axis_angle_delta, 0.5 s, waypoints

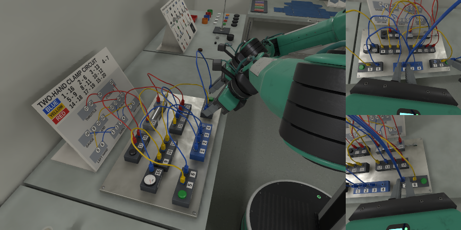R 558 -56 158, 59 7 -81, 12 -99 0, 12. L 529 164 223, 58 -10 -81, -17 -99 0, 12. Base. Camera 444 735 684, 26 -72 -65, -94 -33 -1

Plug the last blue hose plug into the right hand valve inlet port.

right position: 1.2 0.2 -7.0; rotation: -0.02 0.03 -1.00 2.0; gripper: 0.0
left position: -0.5 0.1 -2.9; rotation: -0.08 0.02 -1.00 1.4; gripper: 0.0
base: 0.0 0.0 0.0
